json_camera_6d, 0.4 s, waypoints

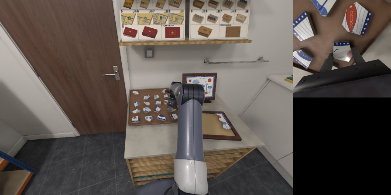R 211 96 908, 1 78 63, 61 -50 61, 58. Base. Camera 1492, 0 -77 -63
{"arm": {"position": [0.211, 0.096, 0.908], "rotation": [-0.794, -0.381, 0.474, 0.608, -0.504, 0.613], "gripper": 0.058}, "base": [0.000, 0.000, 0.000]}

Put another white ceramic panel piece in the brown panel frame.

{"arm": {"position": [0.216, 0.072, 0.888], "rotation": [-0.778, -0.393, 0.491, 0.629, -0.493, 0.601], "gripper": 0.048}, "base": [0.000, 0.000, 0.000]}
